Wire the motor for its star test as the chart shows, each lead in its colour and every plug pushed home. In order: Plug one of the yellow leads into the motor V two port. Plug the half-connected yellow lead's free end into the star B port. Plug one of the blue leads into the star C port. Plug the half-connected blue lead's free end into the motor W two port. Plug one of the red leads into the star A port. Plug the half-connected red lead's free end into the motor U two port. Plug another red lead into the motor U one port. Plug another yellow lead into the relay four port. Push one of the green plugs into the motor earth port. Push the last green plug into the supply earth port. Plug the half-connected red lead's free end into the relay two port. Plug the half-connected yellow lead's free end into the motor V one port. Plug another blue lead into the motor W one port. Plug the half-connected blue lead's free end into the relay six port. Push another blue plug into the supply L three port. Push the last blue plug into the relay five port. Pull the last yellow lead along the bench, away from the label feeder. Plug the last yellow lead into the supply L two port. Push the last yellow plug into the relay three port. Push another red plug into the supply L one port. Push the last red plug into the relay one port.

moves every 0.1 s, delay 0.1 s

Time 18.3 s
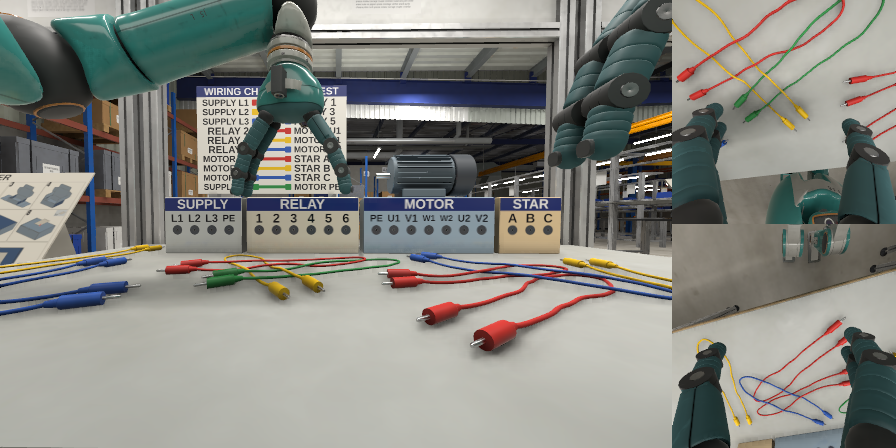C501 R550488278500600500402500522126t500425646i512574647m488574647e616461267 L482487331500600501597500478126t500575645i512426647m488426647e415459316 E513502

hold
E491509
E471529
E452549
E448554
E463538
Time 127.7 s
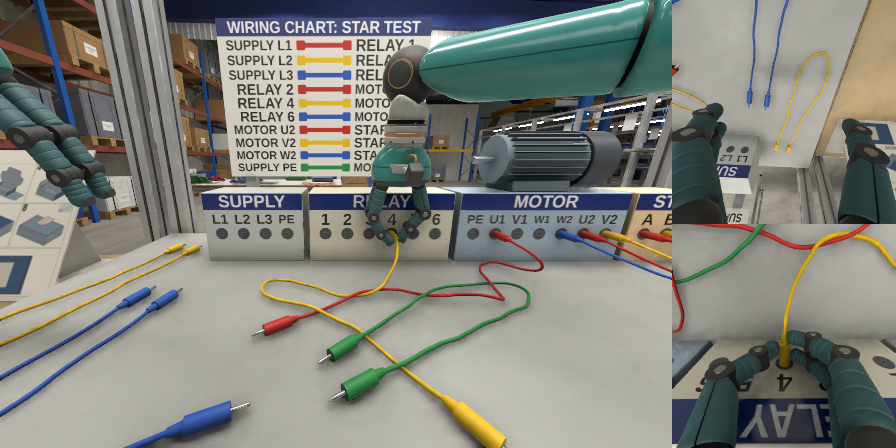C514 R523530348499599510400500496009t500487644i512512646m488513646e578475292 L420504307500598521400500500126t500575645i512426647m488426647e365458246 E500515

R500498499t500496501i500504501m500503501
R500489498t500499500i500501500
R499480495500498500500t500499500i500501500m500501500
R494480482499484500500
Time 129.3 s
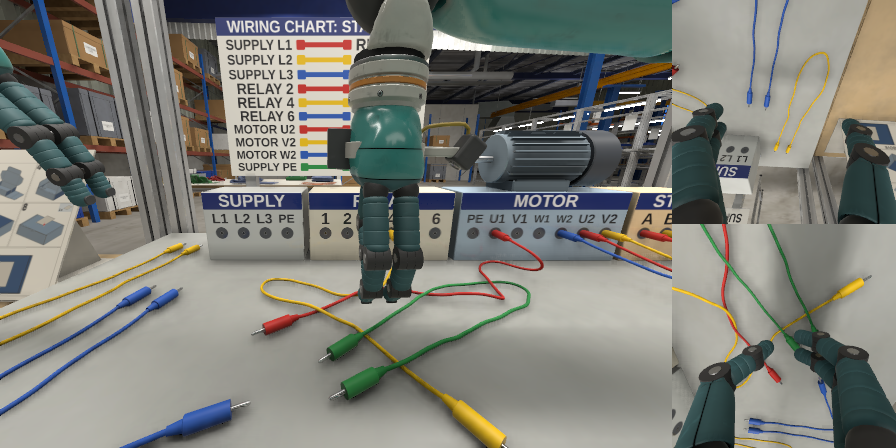C514 R507526300499600502516502401022t500480646i512519647m488519647e581473291 L420504307500598521400500500126t500575645i512426647m488426647e365458246 E500515

R492511479499478499500
R496507490500489500500
hold
hold
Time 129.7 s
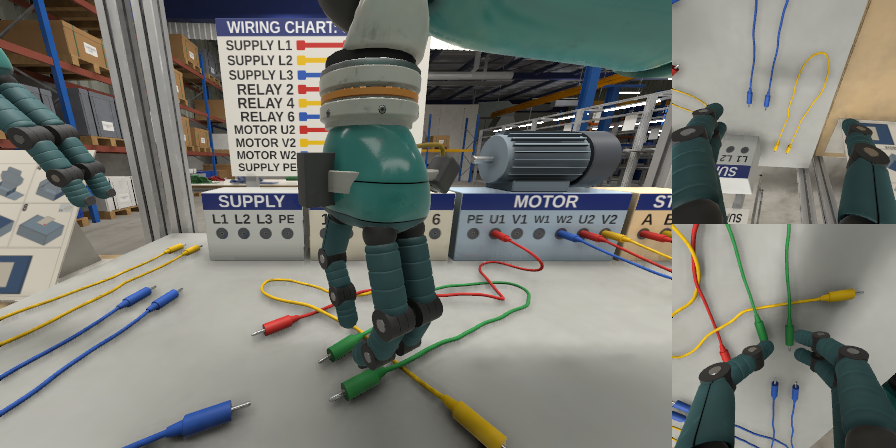C514 R503531290500600501550501413022t500480646i512519647m488519647e577476292 L420504307500598520400500500126t500575645i512426647m488426647e365458246 E500515

hold
R501507499499502500500
R501515497499503500500
R501521496499503499500
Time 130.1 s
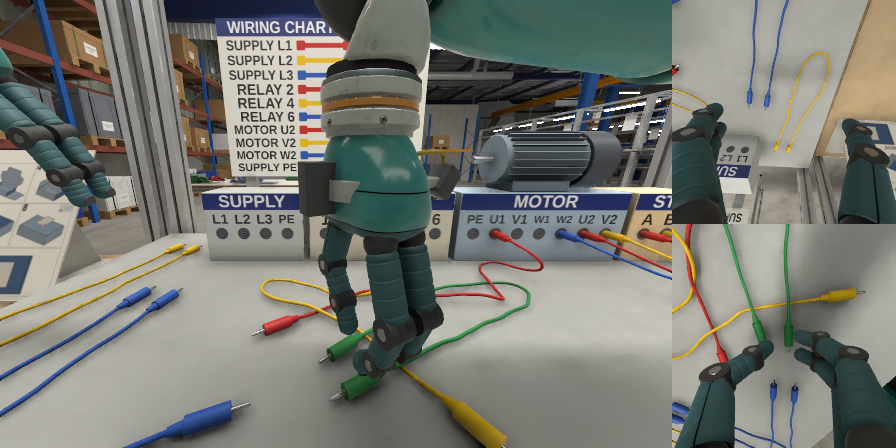C514 R503533290500600501549501413022t500480646i512519647m488519647e577476292 L420504307500598521400500500126t500575645i512426647m488426647e365458246 E500515

R501521497499503500500
R501516499
R500510500
R500505500
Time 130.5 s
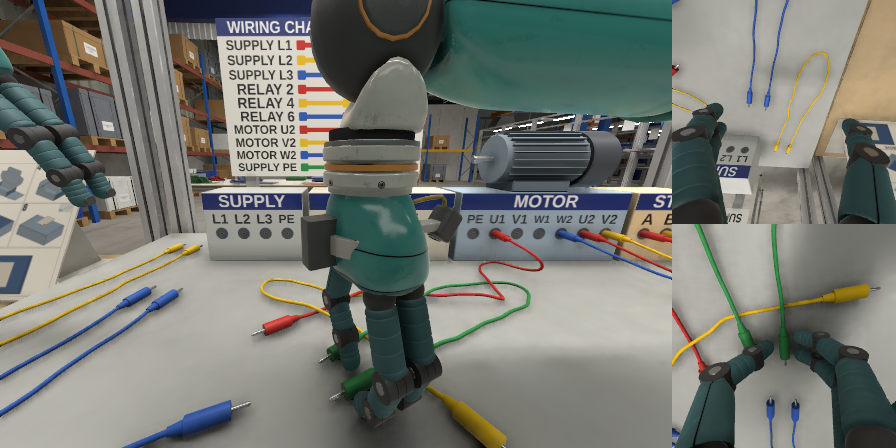C514 R504540289500600499546500411022t500480646i512519647m488519647e578482291 L420504307500598521400500500126t500575645i512426647m488426647e365458246 E500515

hold
hold
Rt500505500i500495500m500495500
hold
Rt500505500
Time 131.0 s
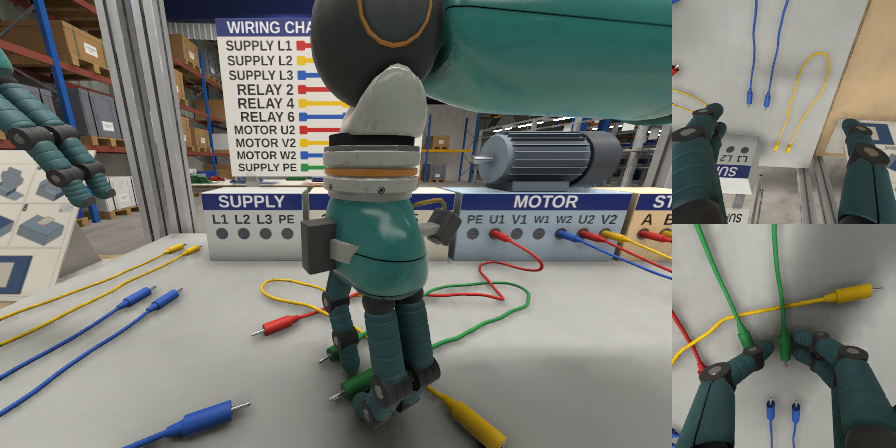C514 R503540289500600500546500411019t500481646i512518647m488517646e578482291 L420504307500598521400500500126t500575645i512426647m488426647e365458246 E500515

Rt500506500i500495500m500495500
Ri500495500m500495500
Rt500506500i500495500
Rt500502499i500499500m500499500
